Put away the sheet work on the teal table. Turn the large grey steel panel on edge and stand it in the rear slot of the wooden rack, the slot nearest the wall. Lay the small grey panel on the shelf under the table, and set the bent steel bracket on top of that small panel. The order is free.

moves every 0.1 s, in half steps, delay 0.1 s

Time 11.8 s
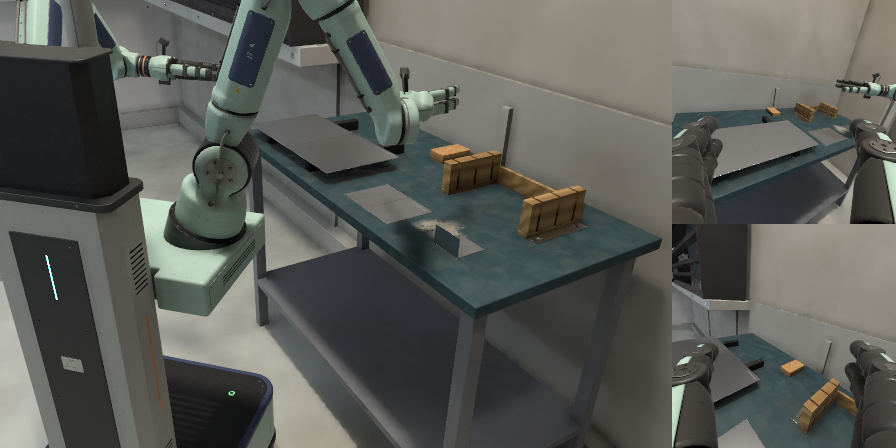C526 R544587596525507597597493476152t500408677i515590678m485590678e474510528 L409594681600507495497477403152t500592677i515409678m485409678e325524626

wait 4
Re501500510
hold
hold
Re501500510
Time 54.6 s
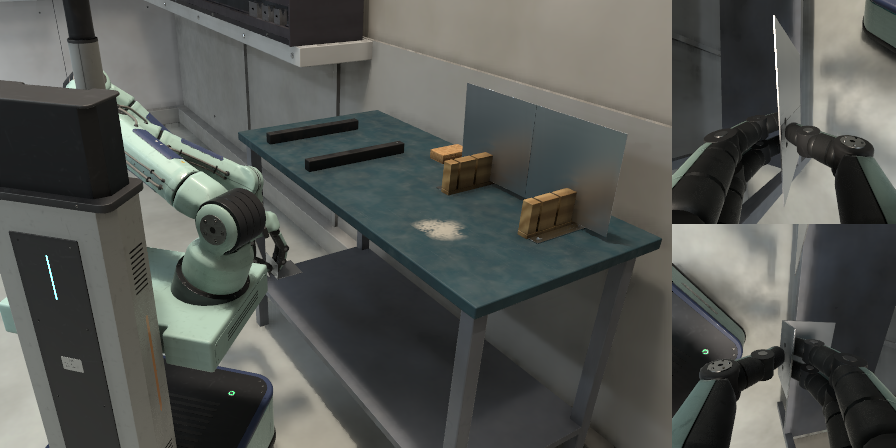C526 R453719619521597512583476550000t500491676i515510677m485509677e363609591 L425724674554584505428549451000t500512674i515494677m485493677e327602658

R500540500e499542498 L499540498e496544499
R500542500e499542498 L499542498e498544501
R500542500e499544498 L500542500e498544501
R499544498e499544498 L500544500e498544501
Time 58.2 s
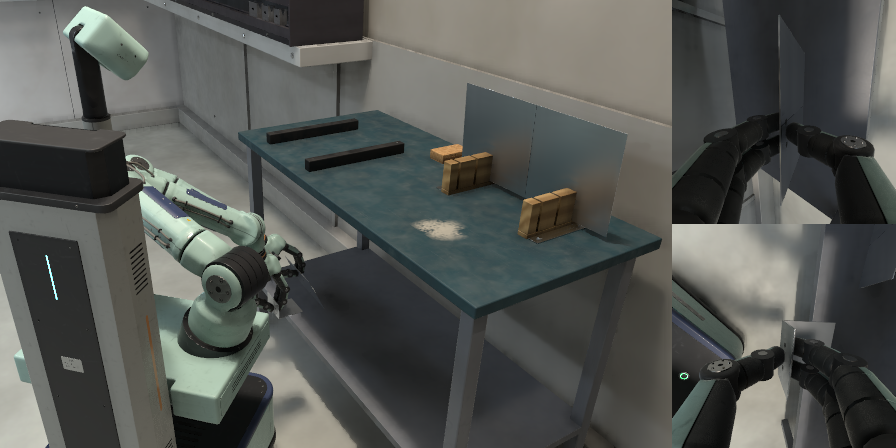C526 R453752619521597512583476550000t500491676i515510677m485509677e363641590 L470767695563572528439569460000t500513675i515494677m485493677e351671665

L552538530t500491496e559532487
L523538513502502499500t500490496e529530493
L494534500
L477530487503502501500
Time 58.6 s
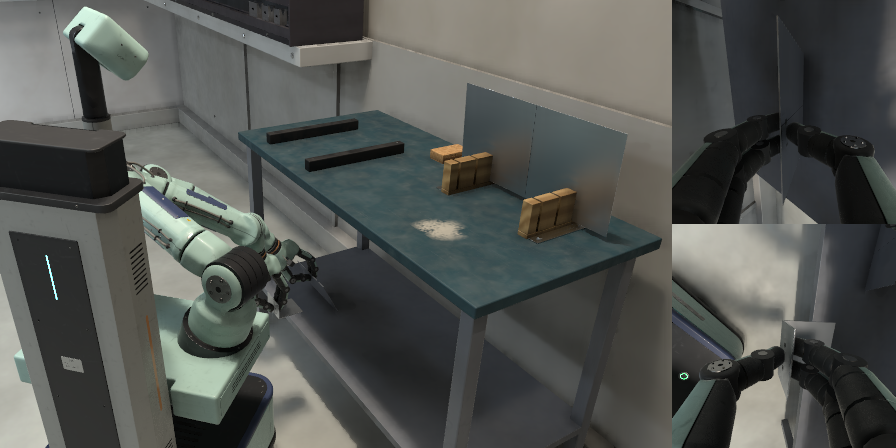C526 R453752619521597512583476550000t500491676i515510677m485509677e363642590 L476775698563572528439569461000t500513675i515495676m485493677e359676663

L467532481503504503500
L466536479501504504500
L469540481500504506500t500489496m500510496
L471542482499502509500
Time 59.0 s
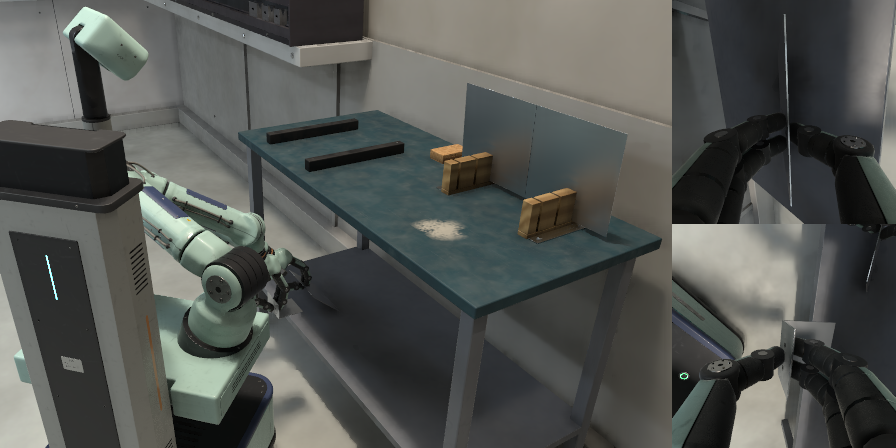C526 R453752619521597512583476550000t500491676i515510677m485509677e363641590 L469782695562574527436567463000t500514676i515495676m485494677e354681665

L474542485499502509500e500516500
L477544488499502509500t500487494i500509496m500509496e506512498
L484538490499502509500e510508497
L489528493499502509500
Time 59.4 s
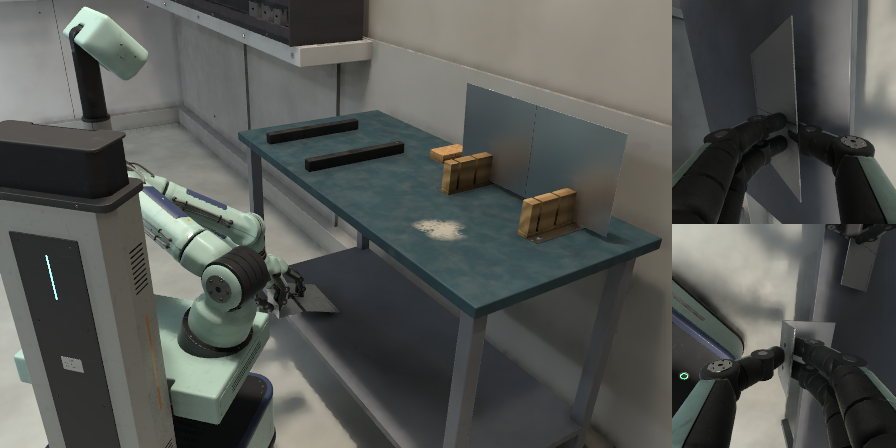C526 R453752619521597512583476550000t500491676i515510677m485509677e363641590 L465790692559577526432564465001t500517677i515494676m485494677e354684665

L492520494
Li500509497m500509497
hold
L496508495
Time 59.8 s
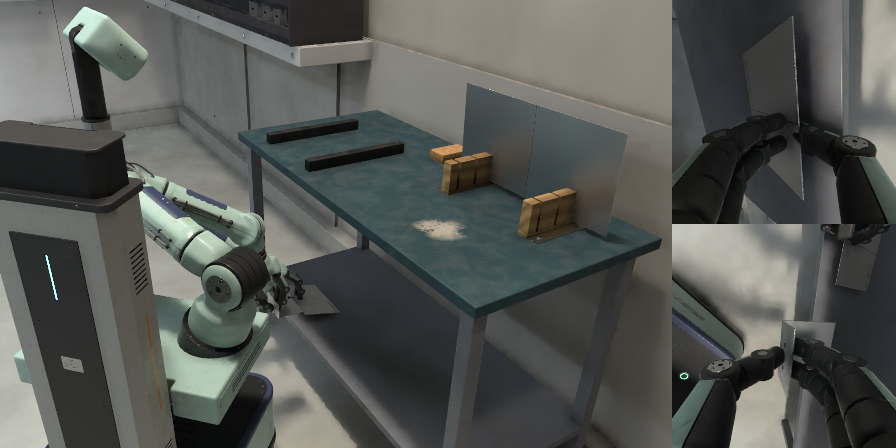C526 R453752619521597512583476550000t500491676i515510677m485509677e363642590 L465792692558577526431564465003t500519678i515494676m485493677e353686665

hold
L500500500500500500500t500481492i500508498
hold
hold
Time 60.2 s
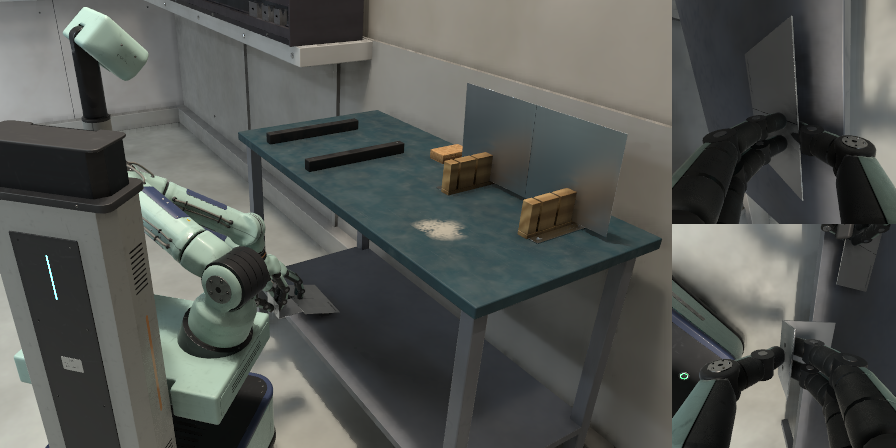C526 R452752619521597512583476550000t500491676i515510677m485509677e363642590 L465792692560575527433566466001t500517678i515493677m485493677e351688665

hold
hold
L499508496492500515500t500486494i500507498m500507497
L498510494488500523500t500495498i500503499m500503499
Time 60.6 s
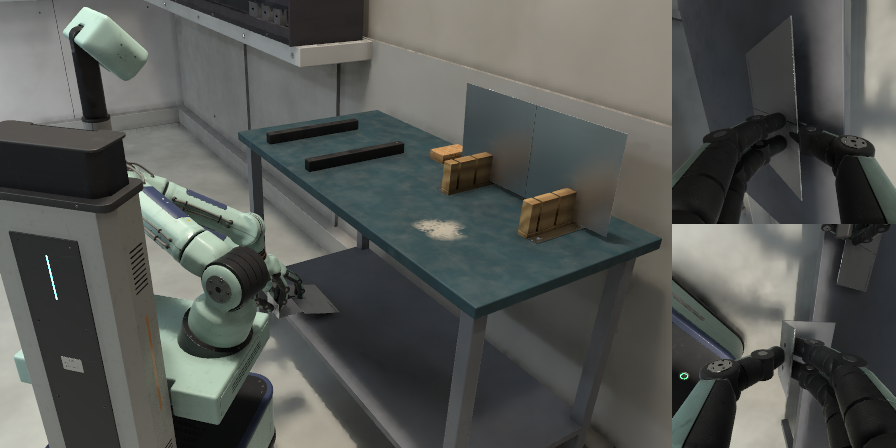C526 R452752619521597512583476550000t500491676i515510677m485509677e363642590 L464792692558577526431564465003t500518678i515493677m485492678e353685664

L499508496491500524500t500499499i500501500m500501500e593418476
L499506496492500521500t500498499i500500499m500500501e579444477
L503500497492500520500t500496498m500499500e556462480
L506498498492500520500t500495498i500500499
